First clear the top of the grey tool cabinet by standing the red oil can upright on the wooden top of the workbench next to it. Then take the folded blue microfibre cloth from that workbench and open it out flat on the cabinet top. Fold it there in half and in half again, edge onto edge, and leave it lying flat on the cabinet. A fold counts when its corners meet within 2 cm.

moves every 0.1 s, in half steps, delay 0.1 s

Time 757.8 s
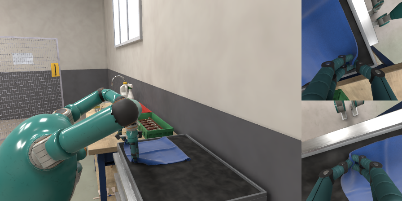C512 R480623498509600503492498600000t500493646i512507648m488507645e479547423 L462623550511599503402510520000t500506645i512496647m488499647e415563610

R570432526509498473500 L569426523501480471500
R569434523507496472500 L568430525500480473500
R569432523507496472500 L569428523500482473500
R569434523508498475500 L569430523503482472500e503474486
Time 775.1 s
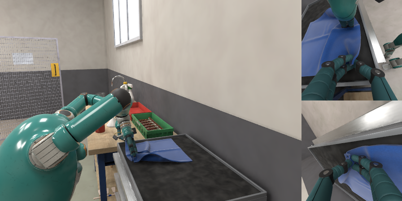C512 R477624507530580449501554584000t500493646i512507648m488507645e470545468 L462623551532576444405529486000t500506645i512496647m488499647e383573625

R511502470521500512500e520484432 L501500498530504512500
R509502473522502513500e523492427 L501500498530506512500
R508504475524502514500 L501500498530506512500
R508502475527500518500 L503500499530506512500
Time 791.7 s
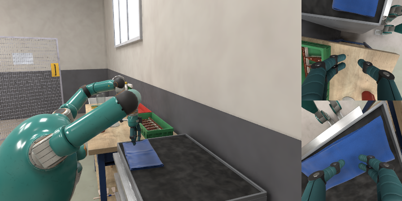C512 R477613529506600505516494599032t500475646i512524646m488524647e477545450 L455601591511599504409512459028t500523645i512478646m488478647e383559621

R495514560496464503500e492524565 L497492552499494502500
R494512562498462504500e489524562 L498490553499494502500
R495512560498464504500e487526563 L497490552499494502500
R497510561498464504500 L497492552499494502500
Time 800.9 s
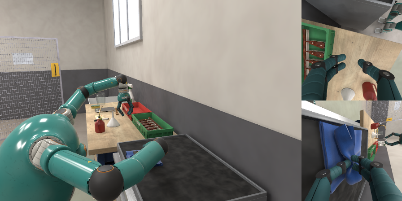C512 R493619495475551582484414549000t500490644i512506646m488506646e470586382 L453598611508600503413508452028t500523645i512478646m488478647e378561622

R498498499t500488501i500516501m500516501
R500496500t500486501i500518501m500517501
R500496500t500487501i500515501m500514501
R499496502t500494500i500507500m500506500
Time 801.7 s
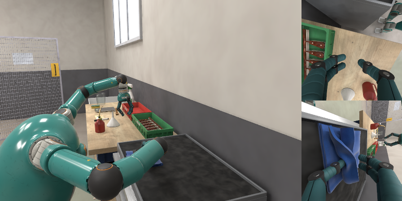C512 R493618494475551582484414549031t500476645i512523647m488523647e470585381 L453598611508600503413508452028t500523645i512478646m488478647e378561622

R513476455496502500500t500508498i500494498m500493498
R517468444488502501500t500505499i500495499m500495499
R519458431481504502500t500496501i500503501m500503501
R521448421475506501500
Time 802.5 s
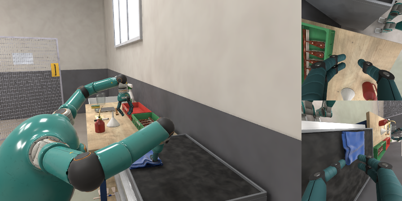C512 R501599465480571567490430571029t500476645i512522647m488522647e460571374 L453598611508600503413508452028t500523645i512478646m488478647e378561622

R512468453484504501500e498484504
R505490485
R503500499497500501500
hold
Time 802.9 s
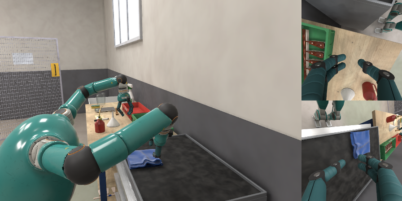C512 R504594456482577561492437578029t500476645i512523647m488522647e459569374 L453598611508600503413508452028t500523645i512478646m488478647e378561622

hold
hold
hold
hold
R501502503
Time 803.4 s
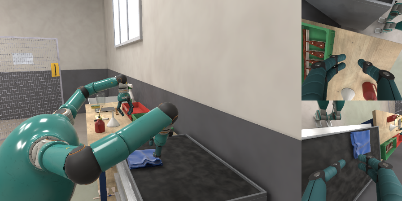C512 R504594456482578560492438578029t500476645i512523647m488522647e459569374 L453598611508600503413508452028t500523645i512478646m488478647e378561622

hold
hold
hold
R489510530486496493500
R479522561470494488500
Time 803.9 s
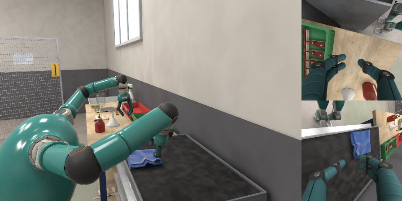C512 R504594457482578560492438578029t500476645i512523647m488522647e460569375 L453598611508600503413508452028t500523645i512478646m488478647e378561622

R476526575466492488500
R476526575466492488500
R475526573465494485500
R476528571465494485500
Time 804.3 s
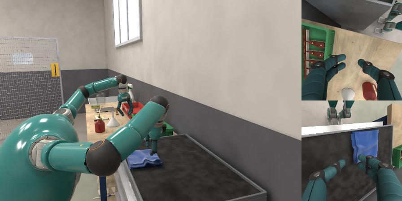C512 R498600473488593536482462591029t500476645i512523647m488522647e474569391 L453598611508600503413508452028t500523645i512478646m488478647e378561622

R475528573466492488500e550484596
R475528573466492488500
R477532564470494488500
R481540556476494490500
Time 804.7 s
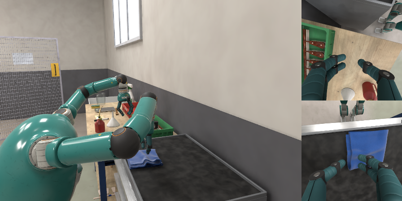C512 R493606486495599513475486596029t500476645i512523647m488522647e482567407 L453598611508600503413508452028t500523645i512478646m488478647e378561622

R488546538487496496500
R493552523
R496544509
R499530502
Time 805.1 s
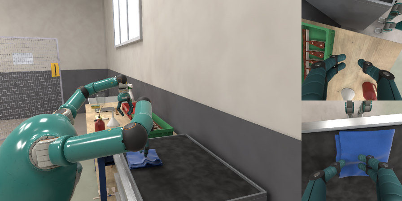C512 R490617495499600501472499596029t500476645i512523647m488522647e487570420 L453598611508600503413508452028t500523645i512478646m488478647e378561622

R500522500
R500522500
hold
hold
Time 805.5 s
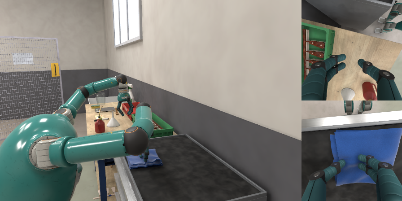C512 R490622495499600502472498596029t500476645i512523647m488522647e487572420 L453598611508600503413508452028t500523645i512478646m488478647e378561622

R500502500
hold
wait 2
R500484500
R499464497
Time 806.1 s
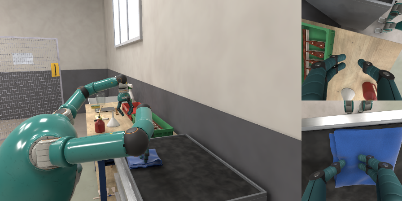C512 R490621495499600502472498596029t500476645i512523647m488522647e487572420 L453598611508600503413508452028t500523645i512478646m488478647e378561622

R503446490e492470494
R506440479503500499500e487466478
R515444456513504504500
R522452433524508510500
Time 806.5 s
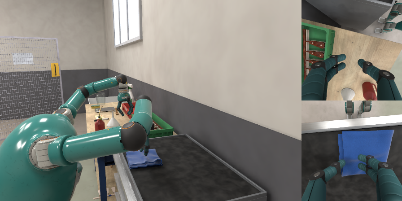C512 R491610492499600504472496596029t500476645i512523647m488522647e485567418 L453598611508600503413508452028t500523645i512478646m488478647e378561622

R528462416530508512500
R529464414532508512500
R529464414531510513500
R529464414531510513500
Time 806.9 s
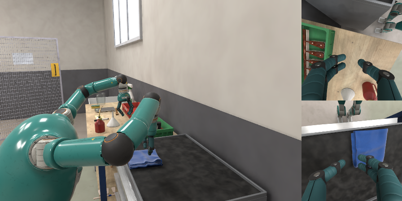C512 R498600472490595530481469593029t500476645i512523647m488522647e474568390 L453598611508600503413508452028t500523645i512478646m488478647e378561622

R530466412534508512500
R528470418530508511500
R516480450519506507500
hold
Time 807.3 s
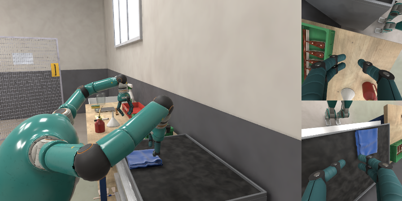C512 R503594456486586550489449585029t500476645i512523647m488522647e463569377 L453598611508600503413508452028t500523645i512478646m488478647e378561622

hold
hold
hold
hold
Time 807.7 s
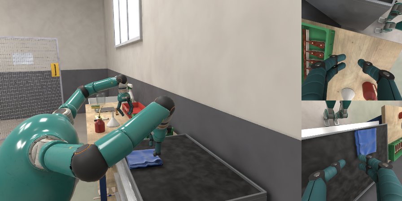C512 R503594456486586550490449585029t500476645i512523647m488522647e463569377 L453598611508600503413508452028t500523645i512478646m488478647e378561622

hold
hold
hold
hold
hold
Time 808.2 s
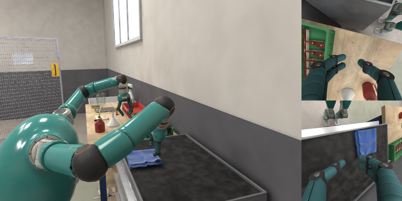C512 R503594457486586550490449585029t500476645i512523647m488522647e463569377 L453598611508600503413508452028t500523645i512478646m488478647e378561622

hold
hold
hold
hold
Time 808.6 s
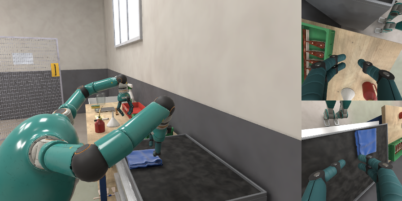C512 R503594457486586550490449585029t500476645i512523647m488522647e463569377 L453598611508600503413508452028t500523645i512478646m488478647e378561622

done
